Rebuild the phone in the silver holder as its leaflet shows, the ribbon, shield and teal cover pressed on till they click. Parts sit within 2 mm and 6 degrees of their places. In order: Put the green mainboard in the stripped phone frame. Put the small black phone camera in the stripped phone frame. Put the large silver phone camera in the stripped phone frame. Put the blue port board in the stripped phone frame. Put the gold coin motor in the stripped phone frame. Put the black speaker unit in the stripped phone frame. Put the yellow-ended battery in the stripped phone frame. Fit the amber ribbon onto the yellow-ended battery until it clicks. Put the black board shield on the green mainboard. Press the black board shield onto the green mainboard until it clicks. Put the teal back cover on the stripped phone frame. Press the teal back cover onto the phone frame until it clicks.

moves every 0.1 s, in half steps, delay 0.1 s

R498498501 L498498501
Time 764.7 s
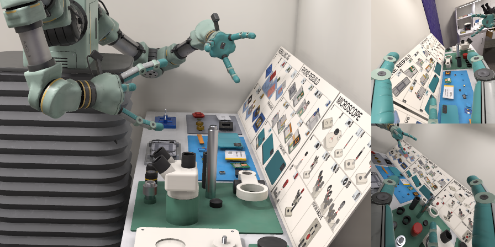C514 R484570591581507558559497419142t500418647i571541647m429541647e416498560 L538565714528515405408476469142t500582647i571459647m429459647e471587807

B499496500
B497486501
R497498499 B495473501
R495500491 B492461501
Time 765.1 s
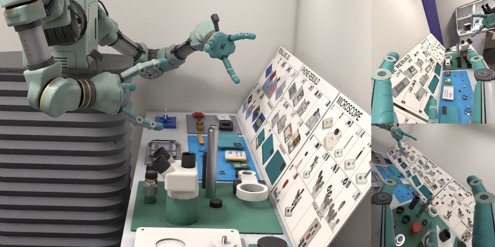C514 R483569588581508558559496419142t500418647i571541647m429541647e415498554 L538565710528515405408476469142t500582647i571459647m429459647e470587802

L495494487 B490451502
B489444502
B489442502
B490445502
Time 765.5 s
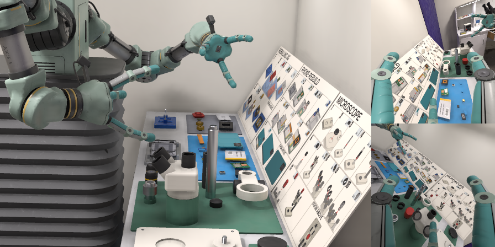C514 R479570560580507559559497419142t500418647i571541647m429541647e412498531 L532564683529516406408476468142t500582647i571459647m429459647e466587779

B491451502
B492459502
B494470501
B497484501
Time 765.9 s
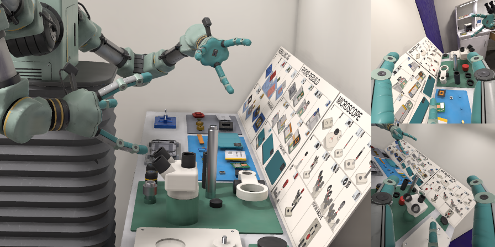C514 R477570545580507559560497420142t500418647i571541647m429541647e410498513 L530564668529516406408476467142t500582647i571459647m429459647e462587762

hold
hold
hold
hold
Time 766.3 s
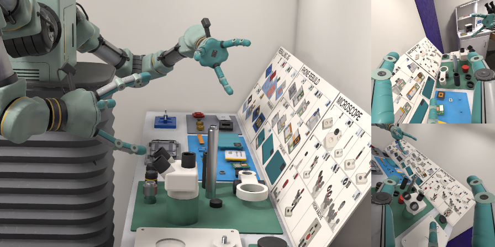C514 R477569546580508559560497420142t500418647i571541647m429541647e410498512 L530565669530515406409476467142t500582647i571459647m429459647e462587761

hold
hold
hold
hold
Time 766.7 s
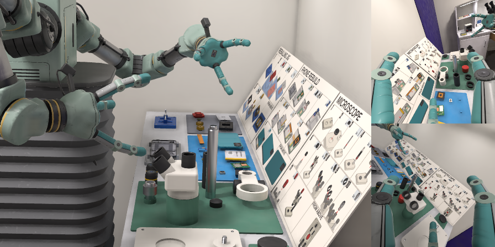C514 R477570544580507559560497420142t500418647i571541647m429541647e410498512 L530564667529516406408476468142t500582647i571459647m429459647e462587760

hold
hold
hold
hold
hold
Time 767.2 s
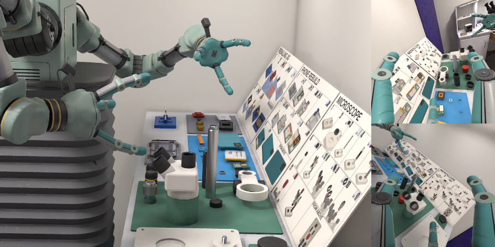C514 R477570544580507559560497420142t500418647i571541647m429541647e410498512 L530564668529516406408476468142t500582647i571459647m429459647e462587760

hold
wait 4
L500514496507496505500t500492500i493504500m507504500
L501530490516492512500t500488500i489506500m511506500
L503542485524488519500t500489500i490506500m510506500
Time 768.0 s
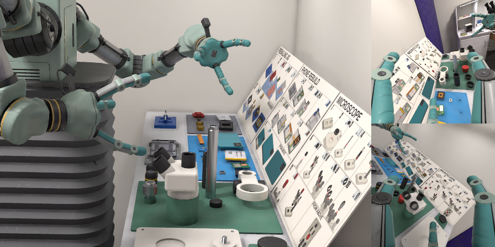C514 R477570544580507559560497420142t500418647i571541647m429541647e410498512 L530567667530519407410475465133t500575647i564463647m436463647e462586761

L505548484529484523500t500491500i491505500m509505500
L505550484531484524500t500494500i490506500m510506500
L507550484534482525500t500495500i490506500m510506500
L508548486534482525500t500495500i491505500m509506500
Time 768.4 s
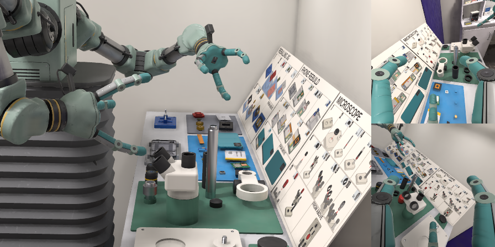C514 R477570544580507559560497420142t500418647i571541647m429541647e410498512 L532575664534538414417470454108t500565647i552470647m448470647e466582761

L508548486534482525500t500493500i490506500m510506500
L509548488534482525500t500492500i490506500m510506500
L510550490534482525500t500492500i490506499m510505499
L511550491534482525500t500492500i490506494m510506494
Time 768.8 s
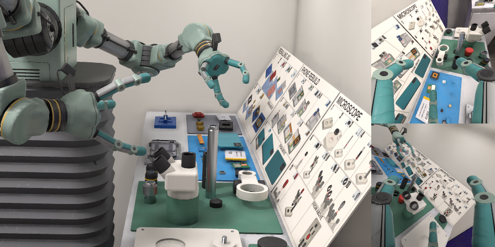C514 R477570544580507559560497420142t500418647i571541647m429541647e410498512 L533583663535556425425469442087t500557647i542476647m458476647e473576758

L511550491534482525500t500491500i489506490m511506490
L511550491532482526500t500492499i489506487m511506487
L511550491532482526500t500489494i490505491m509505491
L514550492534482525500t500488490i492505495m508505495
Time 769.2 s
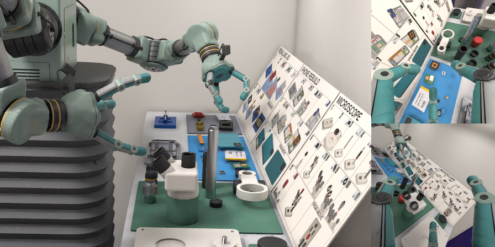C514 R477570544580507559560497420142t500418647i571541647m429541647e410498512 L535592661533573440436470429058t500546646i528484635m472484635e480571752

L514550492535482526500t500488489i498502499m503502499
L514550492535482526500t500488491i497502500m504502500
L515550494534482525500t500491495
L516550496534482525500t500493498
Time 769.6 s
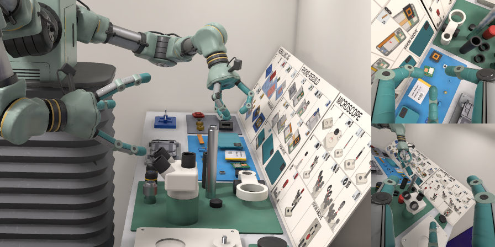C514 R477570544580507559560497420142t500418647i571541647m429541647e410498512 L538602660525588460449477417038t500529633i523487633m478487633e488566743

L516550496534482525500t500503503i497502499m503502499
L516550496534482525500t500499500i489506494m510506494
L516552496534482525500t500499499i499500500m499500500
L516552496534482525500t500496498i503498501m497498501
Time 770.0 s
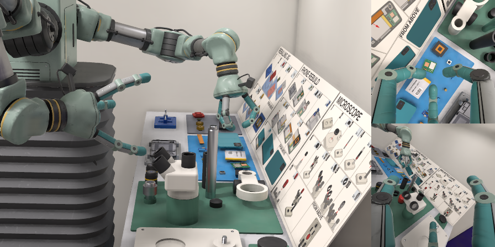C514 R477570544580507559560497420142t500418647i571541647m429541647e410498512 L540610660516596477458485410028t500528634i516491630m484491630e494561731

L517550498534482525500m495497503e528486405
L515548499529484520500
L513544499523486517500t500499500
L509530500516492512500
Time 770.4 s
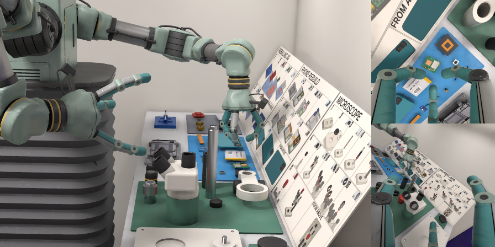C514 R477570544580507559560497420142t500418647i571541647m429541647e409498512 L543619660504600495469496405033t500525633i521488632m479488633e498559718

L504516503
hold
hold
hold
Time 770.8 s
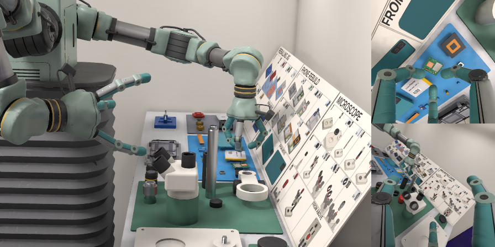C514 R477570544580507559560497420142t500418647i571541647m429541647e409498512 L544622660500600500471500404033t500525633i522487632m479488633e499559714

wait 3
L496496502
hold
L496496502
hold
hold
L499512498
L501528497
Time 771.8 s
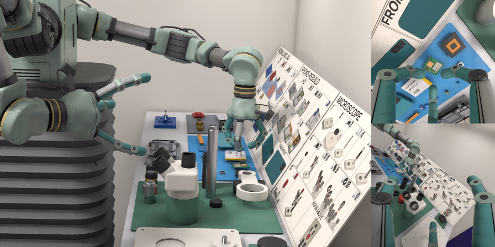C514 R477570544580507559560497420142t500418647i571541647m429541647e409498512 L544622660500600500471500404033t500525633i522487632m479488633e499559714

L503538496
L503536496
L501524497
hold
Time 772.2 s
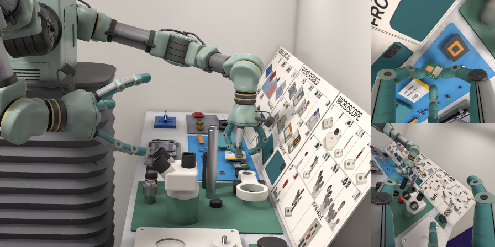C514 R477570544580507559560497420142t500418647i571541647m429541647e409498512 L545628659500600500471500404033t500525633i522487632m479488633e498563712

hold
hold
hold
L497508504501502497500
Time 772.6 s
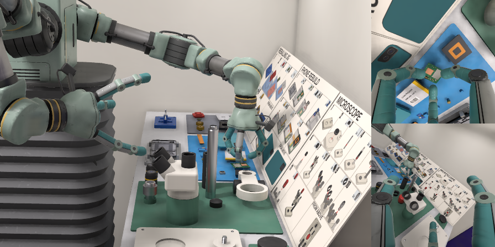C514 R477570544580507559560497420142t500418647i571541647m429541647e409498512 L545629659500600500471500404033t500525633i522487632m479488633e498563712

L497516504
L497522504
L499520503
L499516503
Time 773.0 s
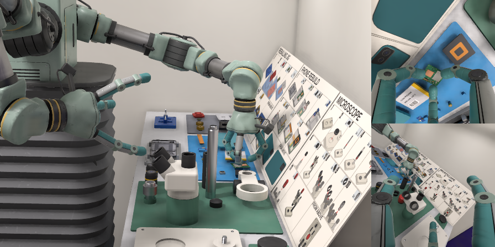C514 R477570544580507559560497420142t500418647i571541647m429541647e409498512 L545632659501600500470501405033t500525633i522487632m479488633e498565712

L498512501
hold
L496504502
hold
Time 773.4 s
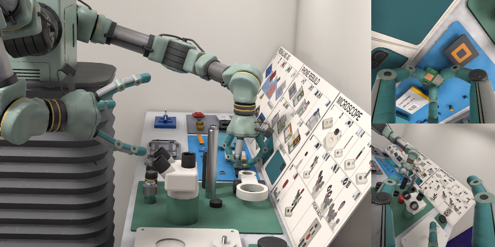C514 R477570544580507559560497420142t500418647i571541647m429541647e409498512 L545634659501600500470501405033t500525633i522487632m479488633e497566711

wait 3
L499500503
L499502503
Lm499499500
L498502501
Lm499499501
Li500500501
Lm499499501
Lt500501501
hold
hold
L496500502t500497501i497502501m502501501
Lt500496501i496503501m504502501
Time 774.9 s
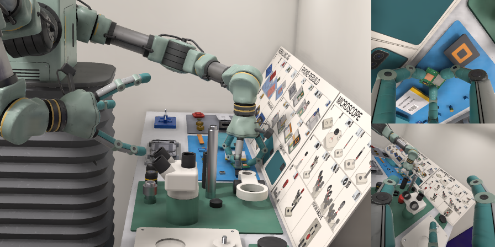C514 R477570544580507559560497420142t500418647i571541647m429541647e410498512 L545634659501600500470501405033t500524632i521488632m479488632e497566711

Lt500496500i496503500
L499500503t500501500i496503500m504503500
Lt500499499i498501499m502502499
L499496503t500497498i496502497m505503497
L498492501t500495497i495502496m506503496
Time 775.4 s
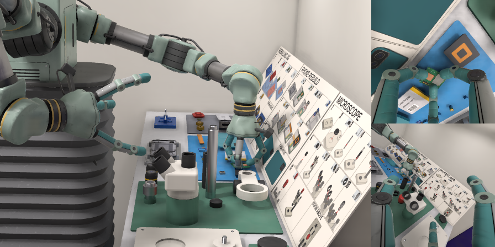C514 R477570544580507559560497420142t500418647i571541647m429541647e410498512 L545634659501600500470501405027t500523633i518491633m481489633e498566711

L498486501i495502497
L496478502t500497499i498501499m503503498
L496474502t500497499
L496472502
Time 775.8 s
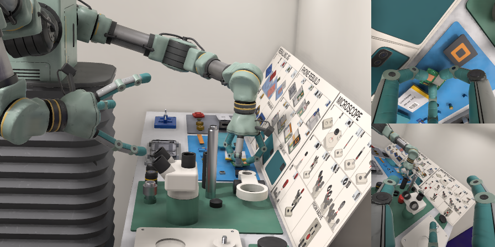C514 R477570544580507559560497420142t500418647i571541647m429541647e409498512 L545632659501600500470501405026t500522633i516491632m482489633e498564712

hold
L498486501
hold
Lt500497498m502504498
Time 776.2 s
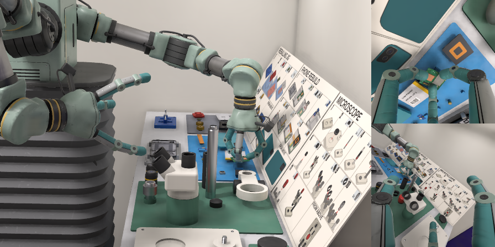C514 R477570544580507559560497420142t500418647i571541647m429541647e409498512 L545630659501600500470501405026t500522633i516491632m482489633e498563712

hold
hold
L487484505
L473474508498502501500
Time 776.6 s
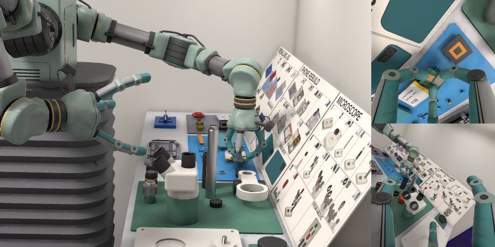C514 R477570544580507559560497420142t500418647i571541647m429541647e409498512 L544629659501600500470501405026t500522633i516491632m482489633e498563713

L447470516498506501500e495500544
L423478522498508501500i499500500m502505497
L400486525498510501500
L384492530496512502500
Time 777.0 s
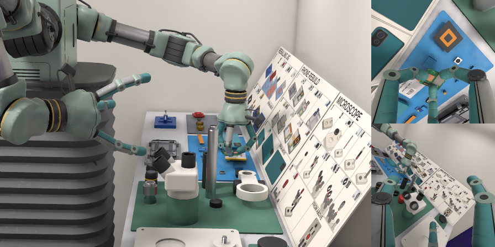C514 R477570544580507559560497420142t500418647i571541647m429541647e409498512 L534626661501600499467500406026t500522633i516490632m481489632e497563722

L374496533497512504500i498502498m504504498
L369498536497512504500t500496498i497502498
L368498534497512504500t500496497m505505497e469522565
L368498534497512504500e468524559
